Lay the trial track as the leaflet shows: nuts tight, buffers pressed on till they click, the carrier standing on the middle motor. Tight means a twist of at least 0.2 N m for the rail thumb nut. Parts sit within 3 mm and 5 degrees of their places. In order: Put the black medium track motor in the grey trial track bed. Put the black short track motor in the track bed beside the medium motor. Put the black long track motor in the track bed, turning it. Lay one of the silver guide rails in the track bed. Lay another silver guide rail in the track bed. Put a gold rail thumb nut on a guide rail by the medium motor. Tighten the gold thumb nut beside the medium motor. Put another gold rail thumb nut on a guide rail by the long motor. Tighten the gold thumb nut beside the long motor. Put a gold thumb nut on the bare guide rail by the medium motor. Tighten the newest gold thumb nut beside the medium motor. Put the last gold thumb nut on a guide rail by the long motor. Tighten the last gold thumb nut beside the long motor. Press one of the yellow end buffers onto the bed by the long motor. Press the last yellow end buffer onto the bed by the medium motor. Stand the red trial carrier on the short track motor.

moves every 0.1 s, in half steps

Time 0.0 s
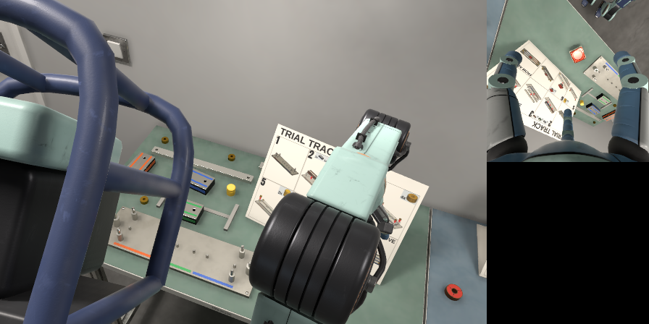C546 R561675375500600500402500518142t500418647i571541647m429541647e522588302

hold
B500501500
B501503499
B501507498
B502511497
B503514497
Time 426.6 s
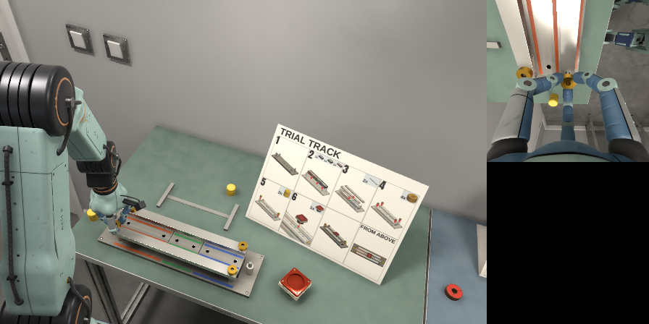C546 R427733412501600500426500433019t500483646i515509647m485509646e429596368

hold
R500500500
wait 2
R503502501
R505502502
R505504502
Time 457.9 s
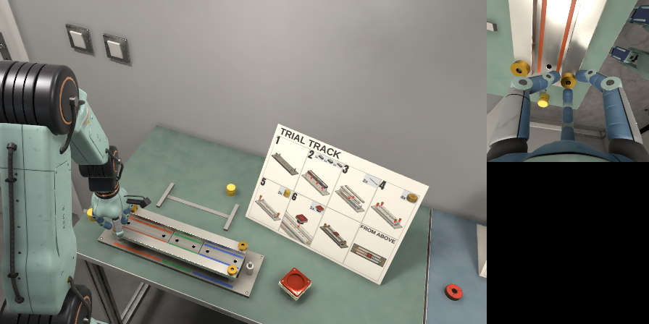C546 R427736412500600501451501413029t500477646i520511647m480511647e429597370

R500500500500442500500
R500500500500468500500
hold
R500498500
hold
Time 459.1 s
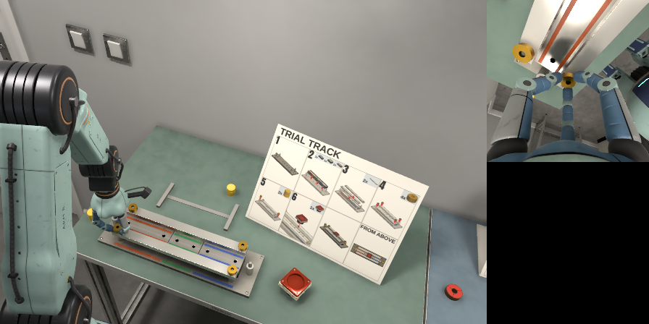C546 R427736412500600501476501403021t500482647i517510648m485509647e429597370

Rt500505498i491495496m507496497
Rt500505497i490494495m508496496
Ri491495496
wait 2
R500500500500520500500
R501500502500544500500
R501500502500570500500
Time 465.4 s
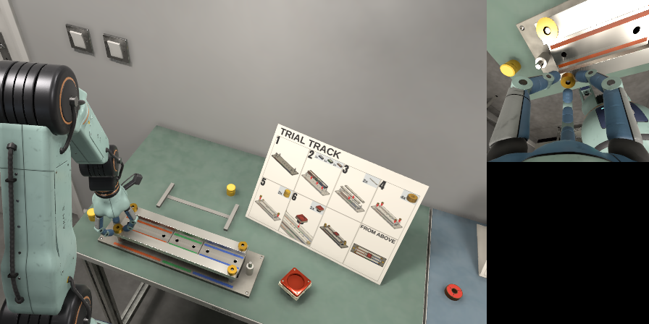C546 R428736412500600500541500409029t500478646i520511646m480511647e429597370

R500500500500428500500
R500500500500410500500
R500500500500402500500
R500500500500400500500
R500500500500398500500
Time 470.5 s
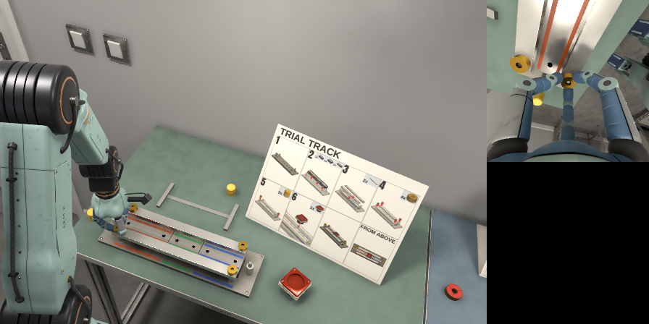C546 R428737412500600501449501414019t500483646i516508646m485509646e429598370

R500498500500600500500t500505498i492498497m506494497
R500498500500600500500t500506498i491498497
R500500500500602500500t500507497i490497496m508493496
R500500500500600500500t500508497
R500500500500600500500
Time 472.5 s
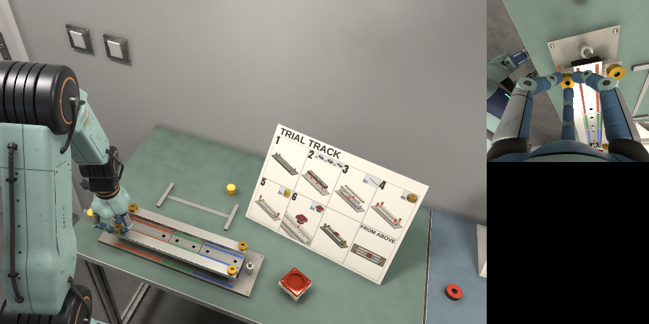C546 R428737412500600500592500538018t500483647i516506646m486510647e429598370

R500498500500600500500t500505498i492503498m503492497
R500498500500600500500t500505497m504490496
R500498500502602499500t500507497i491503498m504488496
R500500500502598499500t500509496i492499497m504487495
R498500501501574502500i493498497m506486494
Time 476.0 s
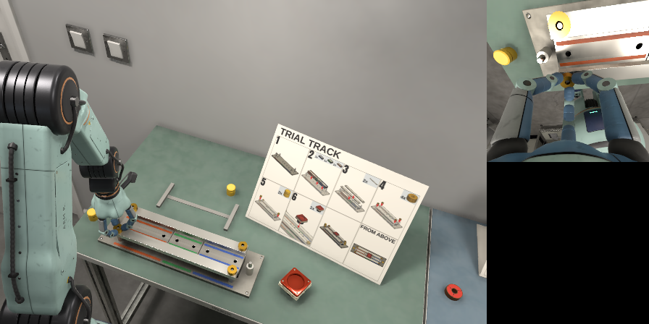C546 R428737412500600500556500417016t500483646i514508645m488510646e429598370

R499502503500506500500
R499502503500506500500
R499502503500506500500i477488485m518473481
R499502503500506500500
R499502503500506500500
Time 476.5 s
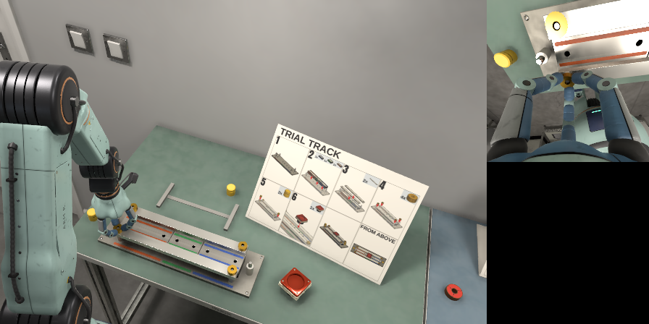C546 R428737412500600500552500415016t500483646i514507645m488510646e429598370

R499502503500506500500
R500502504500506500500
R500502504500506500500i477489486m517472481
R499502503500506500500
R500502504500506500500
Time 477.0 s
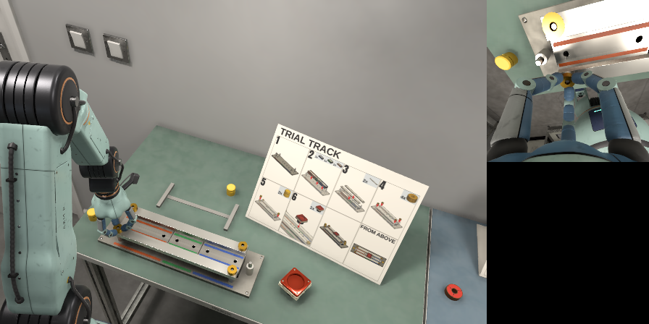C546 R428737412500600500548500412017t500483646i514507645m488510646e429598370

R501502504500506500500
hold
R500502504500506500500
R501500502500500500500
hold
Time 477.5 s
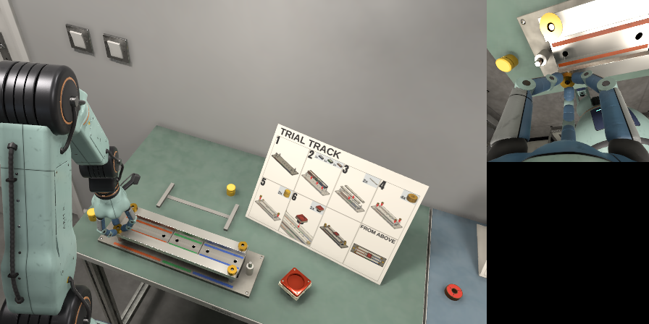C546 R428737412500600500546500411017t500482646i514507645m488509646e429598370

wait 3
Rt501523487i477490486m518474482
Rt500512495i489495495m510488493
Rt500499500i500500501m500500501
Rt500498500i502501500m498501500
Rt500496500i503502500m496501500
Rt500489500i510506500m488504500
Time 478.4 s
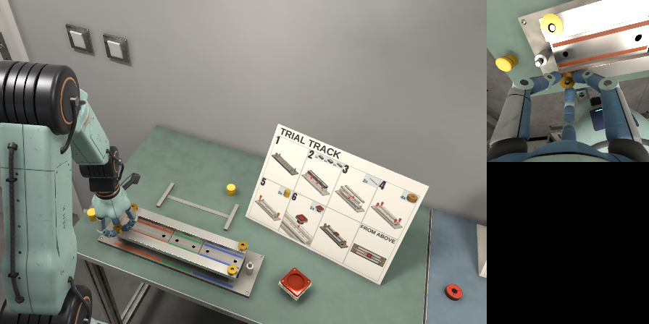C546 R428737412500600500546500411024t500479646i517509646m485512646e429598370

Rt500488500i511507500m485504500
Rt500493500i508505500m489503500
Rm496501500
hold
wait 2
R500492500500498500500
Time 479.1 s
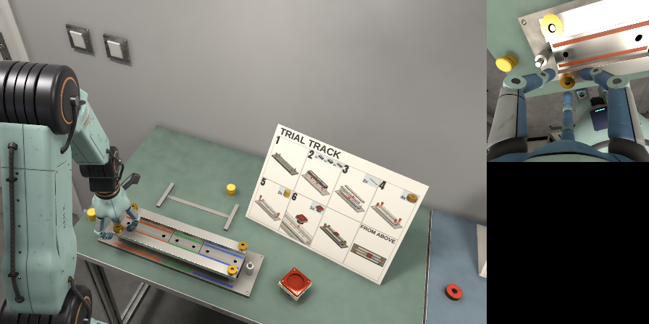C546 R428736412500600500546500411045t500469646i526514646m474515646e429598370

R500482500500494500500
R494472502500490500500
R488466509500486500500
R477476518500484500500
R465488526500484500500
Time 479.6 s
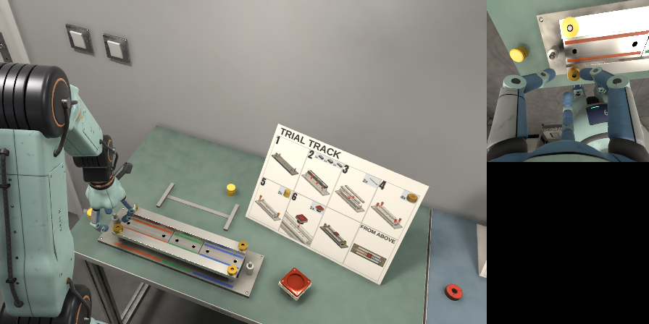C546 R424730415500600500556500417045t500469646i526514646m474515646e428595365

R460498530498484501500
R461500532498484501500
R461502532500484500500
R463500532501486502500
R462500530501486502500
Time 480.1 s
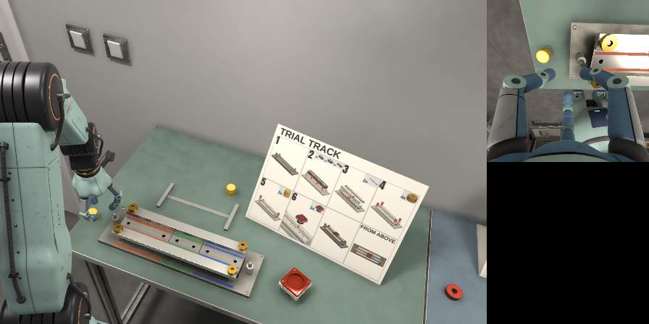C546 R414730423500600500567500426045t500469646i526514646m474515646e424598371

R462502530501486502500
R462504530
R464508529500498500500
R470518527
R478530519
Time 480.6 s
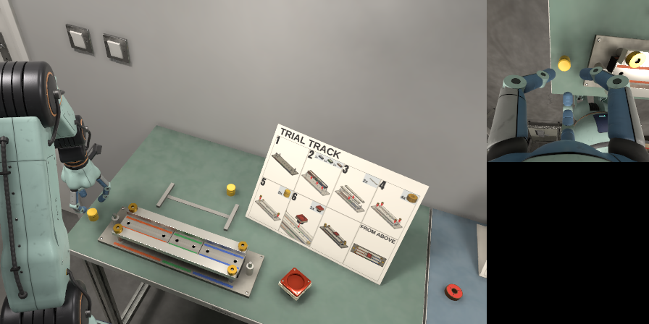C546 R404733431500600499571499430045t500469646i526514646m474515646e419602377

R487542511
R495544504
R498536501
R500524500
hold
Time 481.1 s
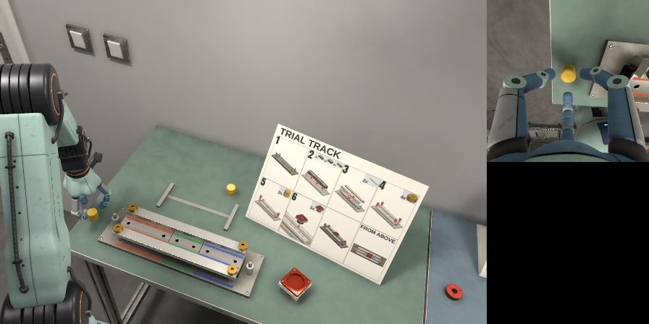C546 R403742432500600499571500430045t500469646i526514646m474515646e417608384

hold
R500500500
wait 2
R500502500
R501504502
R499508503
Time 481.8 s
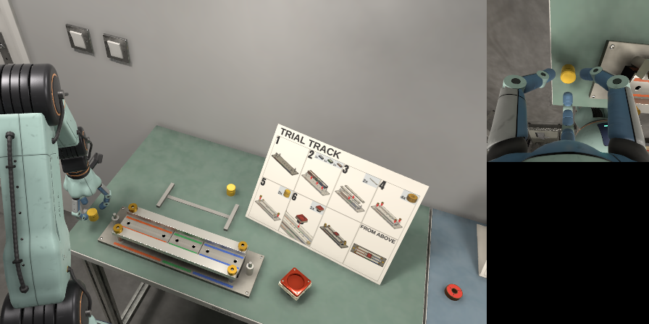C546 R403742432500600500571500430045t500469646i526514646m474515646e417608385

R496512501
R498514501
R500516500
R500516500
R500516500
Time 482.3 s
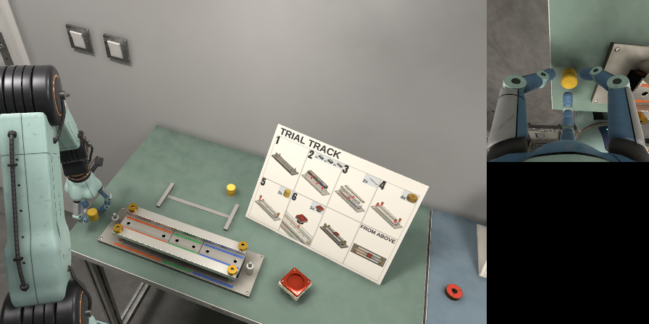C546 R403746432500600500571500430045t500469646i526514646m474515646e416610387

R500512500
R500510500
R500506500
R500504500
hold
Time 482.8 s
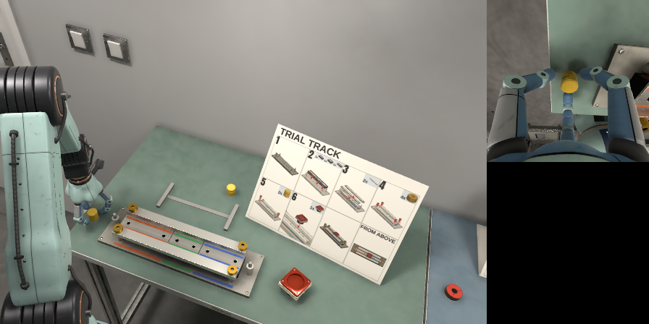C546 R403749432500600500571500430045t500469646i526514646m474515646e416612388

hold
hold
Rt500504500i496499500m504498500
hold
Rt500504500m504498500
Rt500504500i497498500m504498500
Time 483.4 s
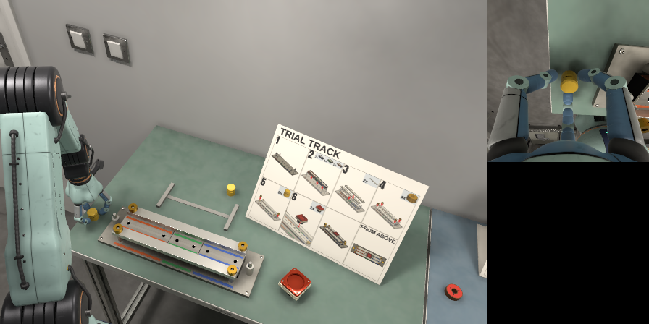C546 R403749432500600500571500430037t500474646i523514646m478513646e416612389

Rt500504500i497498500m504498500
Rt500504500i497498500m504498500
Rt500504500i497498500m504498500
Rt500504500i497498500m504498500
Rt500504500i497498500m504497500
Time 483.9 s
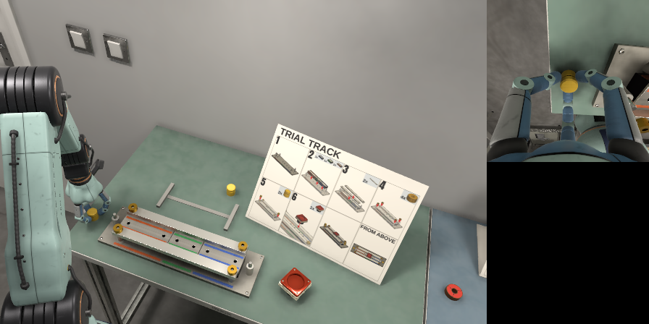C546 R403749432500600500571500430026t500480646i519511646m482510647e416612389

Rt500504500i501501500m499500500
Rt500499500i499500500m501499499
Rt500508496i488493494m513493493
Rt500516491i477487487m523487486
Rt500522488i471484481m529484481
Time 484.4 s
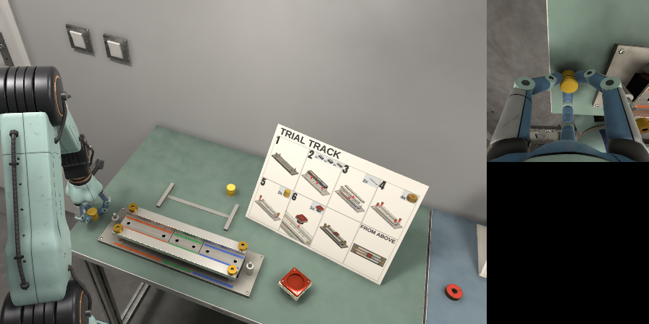C546 R403749432500600500571500430022t500482645i518510646m484509646e416612389

Ri472485482
Rm527485482
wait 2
R500492500
R500484500
R500472500
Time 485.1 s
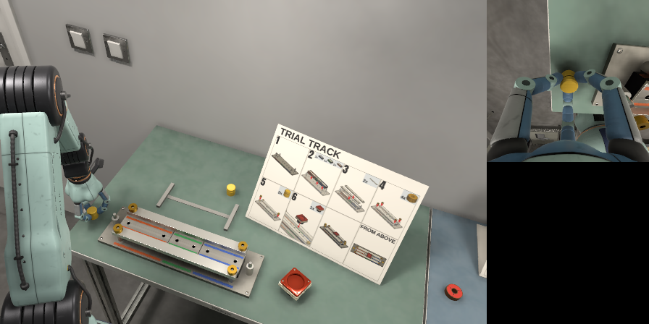C546 R403747432500600500571500430021t500483645i518509646m484509646e416611387

R500462500
R500456500
R500456500
R500456500500504500500
R502458499500510500500
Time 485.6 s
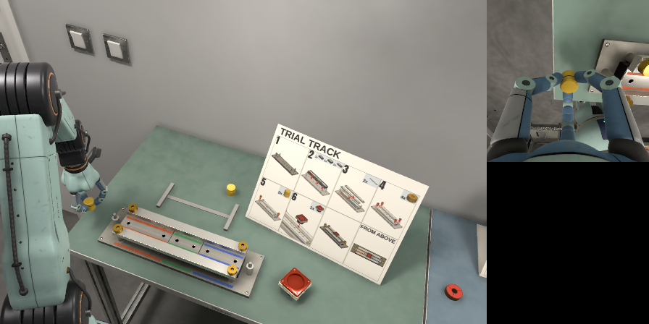C546 R403736432500600500570500429021t500483645i518509646m484509646e418605380

R509462495500514500500
R518466491500516500500
R527476487498516501500
R535486486498516501500
R540494487500516500500
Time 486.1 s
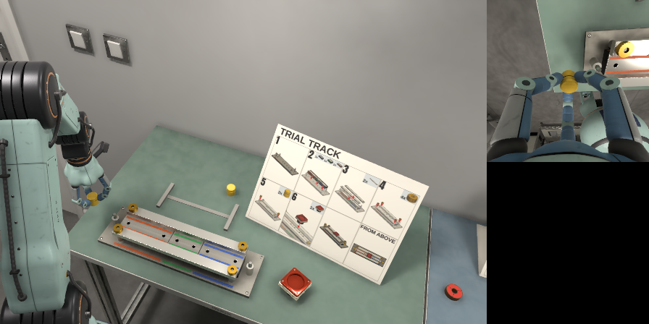C546 R409728429499600500559500419021t500483645i518509646m484509646e421600374

R539498485500514500500
R541502484499516498500
R541504484499516498500
R539510485500512500500
R534514487500508500500
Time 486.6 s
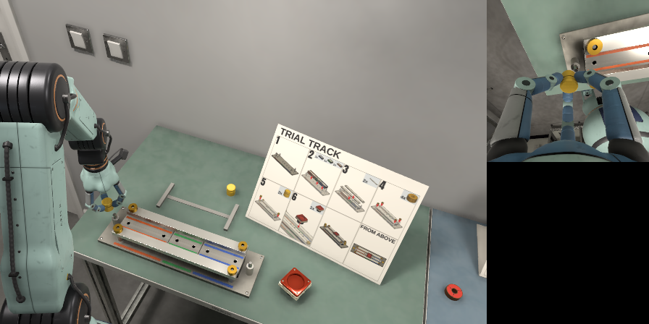C546 R420729425499600500548500412021t500483645i518509646m484509646e426598371

R519516493
R506516498
R500510500
Ri472486482m527486482
hold
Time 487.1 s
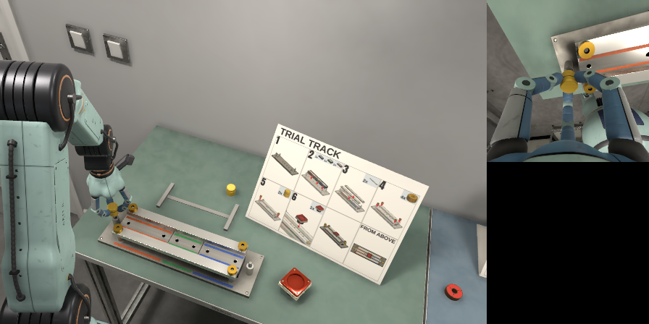C546 R422732424500600500546500411021t500483645i518510646m484509646e427599373

R500500500
hold
R500502500
R499504503
R499504503
R500504500
R500504500
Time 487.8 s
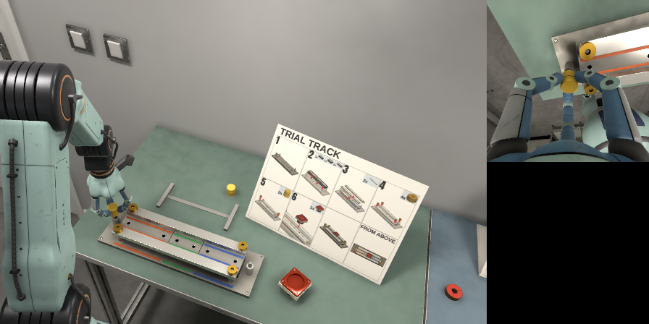C546 R422733425500600500546500411021t500483645i518510646m485509646e427600374

R500504500
R500504500
R500506500
R500506500i471486481
R500506500
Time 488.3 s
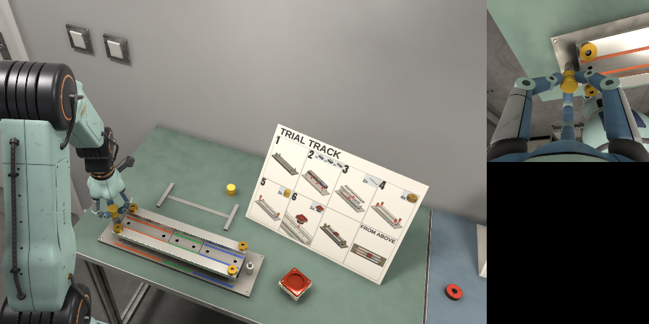C546 R422734425500600500546500411021t500483645i518510646m484509646e427600375

R500506500
hold
R500504500
R500504500
R500506500
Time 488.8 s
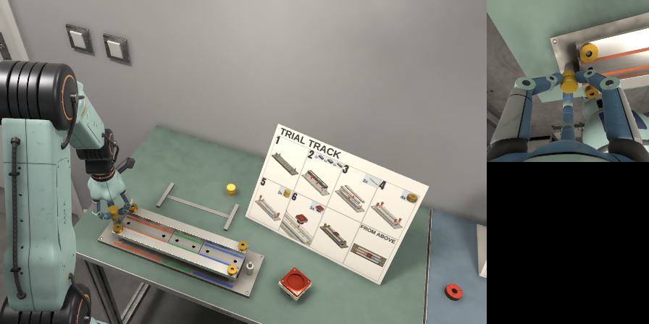C546 R422735425500600500546500411021t500483645i518510646m484509646e427601376

R500506500
R500504500
R500504500
R500504500
R500504500
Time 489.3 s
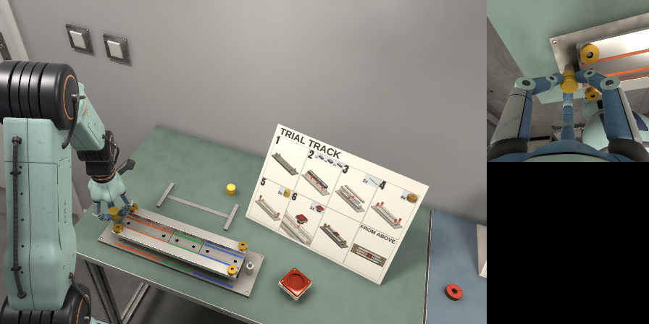C546 R422737425500600500546500411021t500483645i518510646m484509646e427602377

R500504500
R500504500
R500504500
R500506500
R500506500
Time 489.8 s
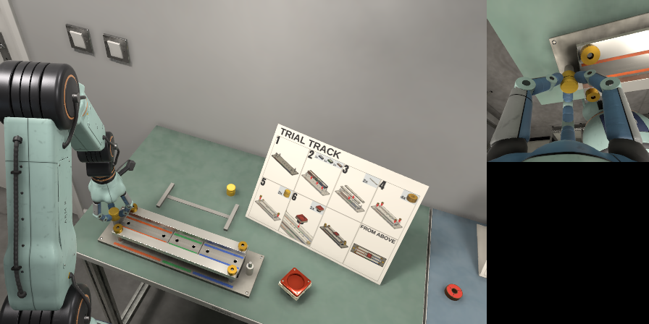C546 R422737425500600500546500411021t500483645i518510645m484509646e427602377

R500508500
R500510500
R500500500
hold
hold
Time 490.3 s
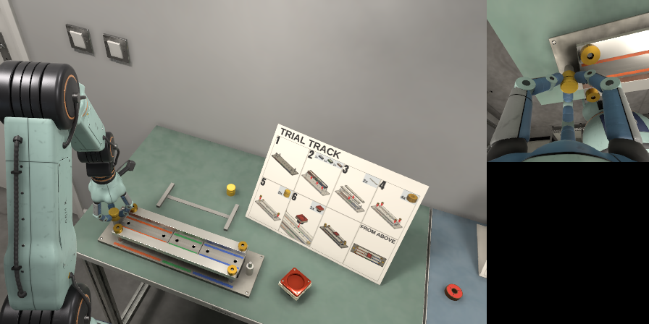C546 R422738425500600500546500411021t500483645i518510645m484510646e427602377

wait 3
R500502500
R500504500
hold
R500506500
hold
R498508501
hold
R500508500
Rt500519490i471486481m527486483
hold
hold
R500506500
R500504500
R500500500
R500498500
R500498500
R500496500t500516492i473489484m525488485
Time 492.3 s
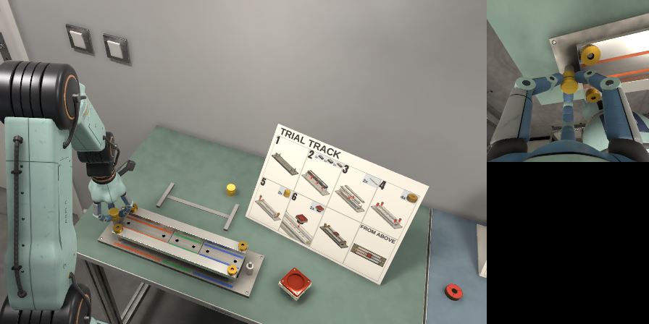C546 R422738425500600500546500411021t500484645i518510645m484510646e427602377

Rt500512494i478492488m520491489
R500494500t500513494i476491487m522490488
Rt500516492i473489484m525488485
Rt500518490i471488481m527486483
Rt500519489i469487480m528486481
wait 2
R500500500t500510496i483493492m515492493
R500502500t500499500i500499500m500499500
Rt500498500i502501500m498501500
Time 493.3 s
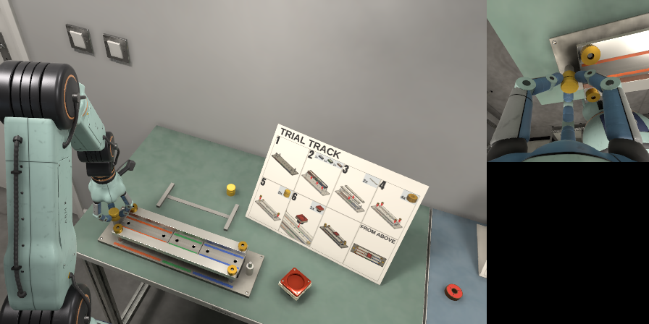C546 R422737425500600500546500411024t500482645i519511646m483511647e427602377

Rt500496500i503502500m497502500
Rt500490500i507505499m492505499
Rt500489501i508505500m491505500
Ri505503500m493503500
Ri501501501m497501501
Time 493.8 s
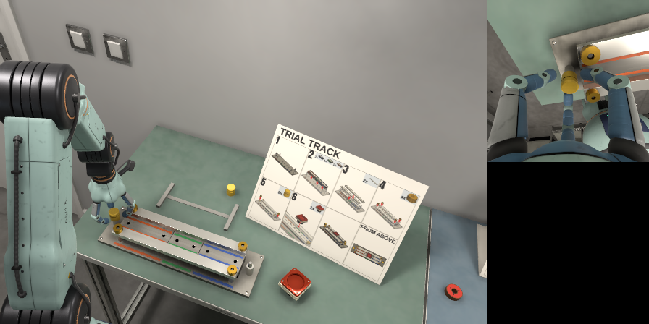C546 R422738425500600500546500411045t500470646i526515647m473516647e427602377

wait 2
R500494500
R502486499
R501478497
R499470498
R501460502
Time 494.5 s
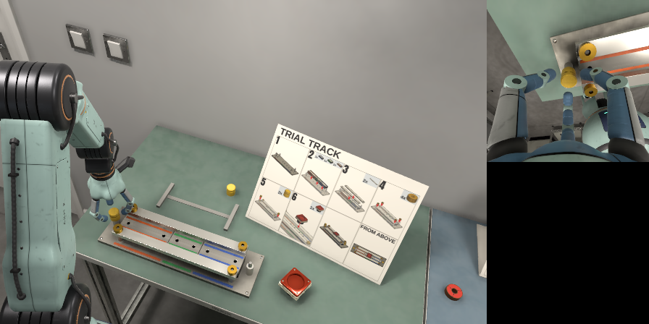C546 R422733424500600500546500411044t500470646i526515647m474516647e427600374

R507456506
R524466512
R540476519
R551490525500496500500
R555500526500492500500
